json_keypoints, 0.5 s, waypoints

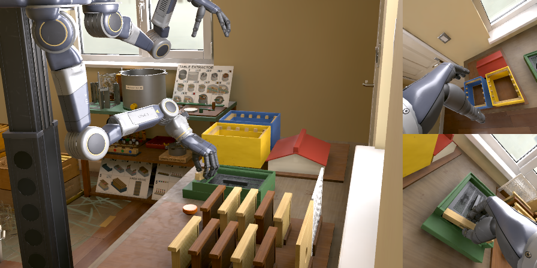R 433 27 57, 7 -1 -100, 98 -21 7, 11, tips 15 31 125, 21 56 125, 4 57 125, -13 56 122, -28 54 109. L 430 331 472, 0 0 -100, -100 0 0, 96, tips 15 12 123, 21 -106 124, 4 -106 125, -13 -107 122, -28 -104 102. Base. Camera 558 -1379 605, -9 95 -28, 100 9 -2
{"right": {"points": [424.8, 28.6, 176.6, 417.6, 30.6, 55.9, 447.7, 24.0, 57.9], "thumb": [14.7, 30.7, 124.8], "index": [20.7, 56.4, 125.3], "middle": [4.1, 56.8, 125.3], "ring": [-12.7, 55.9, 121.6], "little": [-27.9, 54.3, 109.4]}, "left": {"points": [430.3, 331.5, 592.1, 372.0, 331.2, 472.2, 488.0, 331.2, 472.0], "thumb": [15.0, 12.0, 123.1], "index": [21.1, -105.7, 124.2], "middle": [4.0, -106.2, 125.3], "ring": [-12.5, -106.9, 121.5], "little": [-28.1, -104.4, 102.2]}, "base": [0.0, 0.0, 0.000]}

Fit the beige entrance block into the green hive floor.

{"right": {"points": [424.6, 26.9, 168.9, 422.2, 28.5, 48.5, 441.7, 24.1, 49.8], "thumb": [16.0, 47.8, 120.2], "index": [20.6, 48.4, 123.4], "middle": [4.1, 54.8, 124.3], "ring": [-12.6, 54.7, 121.1], "little": [-27.7, 52.0, 108.4]}, "left": {"points": [431.6, 331.4, 591.9, 373.4, 331.2, 472.0, 489.4, 331.2, 471.8]}, "base": [0.2, 0.1, 0.000]}
